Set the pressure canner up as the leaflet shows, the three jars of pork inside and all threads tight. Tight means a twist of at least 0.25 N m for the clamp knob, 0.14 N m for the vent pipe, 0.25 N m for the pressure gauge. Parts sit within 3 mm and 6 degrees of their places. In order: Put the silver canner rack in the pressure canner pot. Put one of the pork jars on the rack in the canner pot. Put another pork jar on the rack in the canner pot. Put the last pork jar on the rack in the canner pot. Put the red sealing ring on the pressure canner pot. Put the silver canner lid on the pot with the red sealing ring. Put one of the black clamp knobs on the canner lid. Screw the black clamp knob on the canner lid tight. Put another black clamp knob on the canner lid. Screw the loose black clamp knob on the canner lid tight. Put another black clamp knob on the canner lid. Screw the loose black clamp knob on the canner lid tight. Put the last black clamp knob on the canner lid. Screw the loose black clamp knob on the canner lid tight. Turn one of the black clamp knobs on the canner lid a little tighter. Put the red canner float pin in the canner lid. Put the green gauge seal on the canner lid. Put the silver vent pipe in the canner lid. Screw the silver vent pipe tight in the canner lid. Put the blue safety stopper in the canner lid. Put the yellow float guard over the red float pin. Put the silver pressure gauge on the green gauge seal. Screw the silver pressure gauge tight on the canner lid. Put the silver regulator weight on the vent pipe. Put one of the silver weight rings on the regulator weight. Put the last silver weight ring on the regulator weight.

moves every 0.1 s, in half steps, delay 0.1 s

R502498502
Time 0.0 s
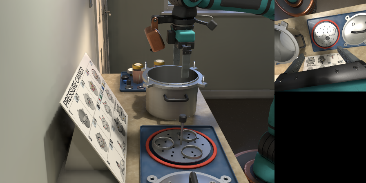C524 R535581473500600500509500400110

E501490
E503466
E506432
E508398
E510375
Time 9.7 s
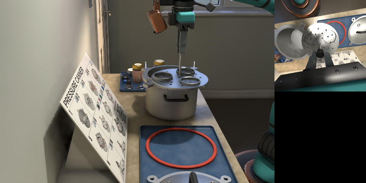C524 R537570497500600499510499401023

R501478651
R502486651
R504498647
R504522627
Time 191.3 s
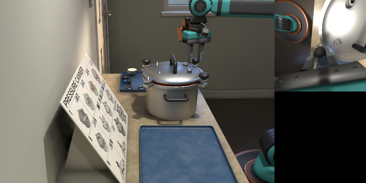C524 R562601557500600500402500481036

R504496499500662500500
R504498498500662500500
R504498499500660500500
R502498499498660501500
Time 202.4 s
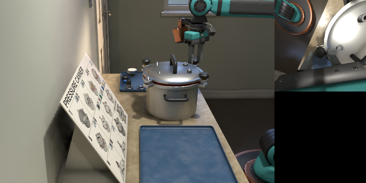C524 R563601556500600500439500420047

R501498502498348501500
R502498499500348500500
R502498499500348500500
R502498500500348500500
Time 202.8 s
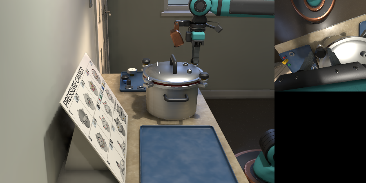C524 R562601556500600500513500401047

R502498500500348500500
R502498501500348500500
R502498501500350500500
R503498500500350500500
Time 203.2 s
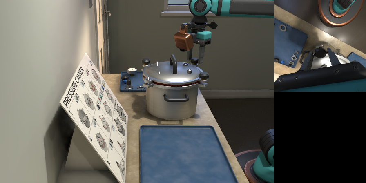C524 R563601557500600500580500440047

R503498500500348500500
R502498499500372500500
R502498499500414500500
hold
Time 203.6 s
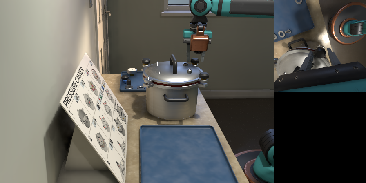C524 R563601557500600500600500504047

R502498500500482500500
hold
hold
hold
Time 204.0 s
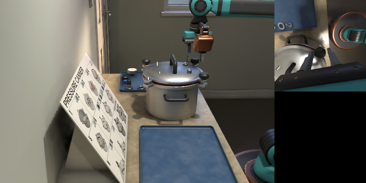C524 R563601557500600500599500512047

R502498500500500500460
R502498500500500500460
R502498500500500500463
hold
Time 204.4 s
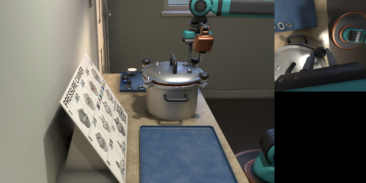C524 R562601557500600500599500512036

R502498500500508500500
R502498500500544500500
R504498500498588500500
R504498500498626500500
R504498500498644500500
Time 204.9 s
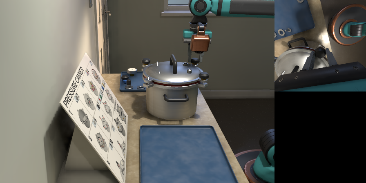C524 R562601557500600500598500480036

R504498499500652500500
R503498501500654500500
R503498501500654500500
R503498500500656500500
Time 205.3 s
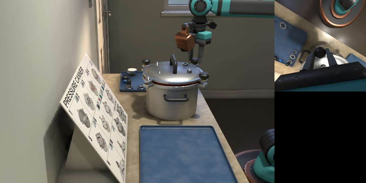C524 R562601557500600500555500416036

R503498499500656500500
R502498501500656500500
R502498500500654500500
R502498502500654500500
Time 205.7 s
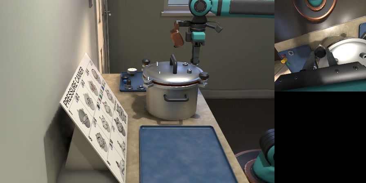C524 R562601556500600500478500402036

R502498502500654500500
R503498501500654500500
R503498500500656500500
R503498500500656500500
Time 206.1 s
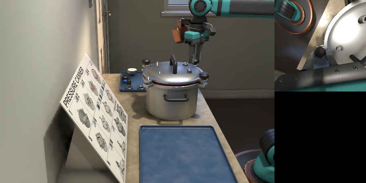C524 R562601556500600500415500448036

R502498501500656500500
R502498501500652500500
R504496501500634500500
R504496502500612500500
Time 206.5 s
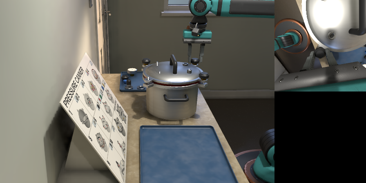C524 R562601556500600500403500523036

R502496501500594500500
R503496501500586500500
R503496501500584500500
R503496501500578500500
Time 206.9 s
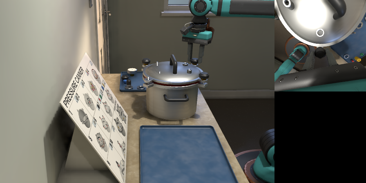C524 R562601557500600500424500565036

R503496500500558500500
R503496500500536500500
hold
hold
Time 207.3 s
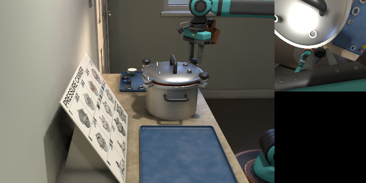C524 R562601557500600500441500581036

hold
hold
R502496501500504500514
R502496501500504500511
hold
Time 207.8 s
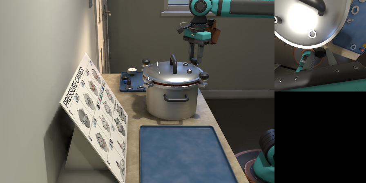C524 R562601557500600500442500582050

hold
hold
hold
R503476499
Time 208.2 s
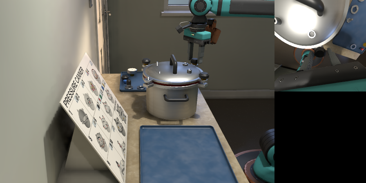C524 R562601557500600500443500582047

R503452499
R495428504500492500500
R482418512500484500500
R456436532500472500500
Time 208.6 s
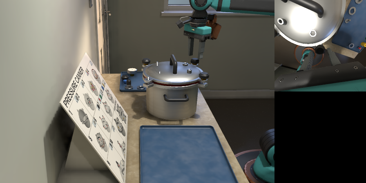C524 R562593557500600500441500581047

R431462554500462500500
R408496573500454500500
R393520584500450500500
R384534588500446500500
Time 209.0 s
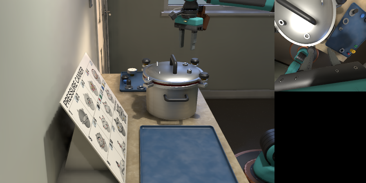C524 R550589566500600500426500567047

R380544588500446500500
R379548589501444502500
R380550590501444502500
R381552593501444502500
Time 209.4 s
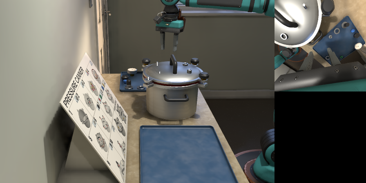C524 R532596579500600500410501543047

R380554593501444502500
R380556594501446502500
R380556592501446502500
R381558587502446501500
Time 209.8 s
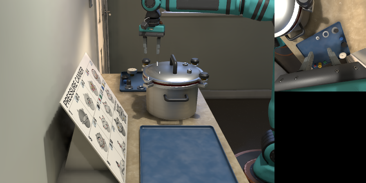C524 R514604593500600499401500516047

R384564584502444502500
R389574580502444502500
R397584576500444502500
R410598567500446502500
